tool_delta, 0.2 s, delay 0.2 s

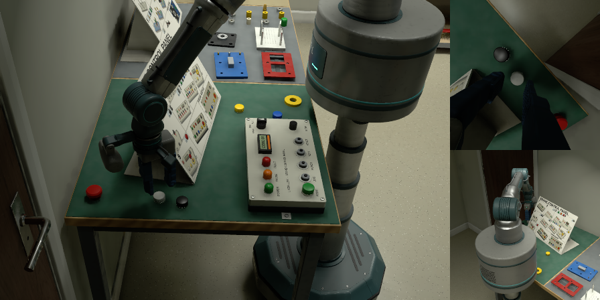R -147 858 877, 0 100 0, -87 0 -49, 39. Base. Camera 911, 3 64 77, 100 -4 0

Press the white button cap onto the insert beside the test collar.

R501500533500500500500 B500500500
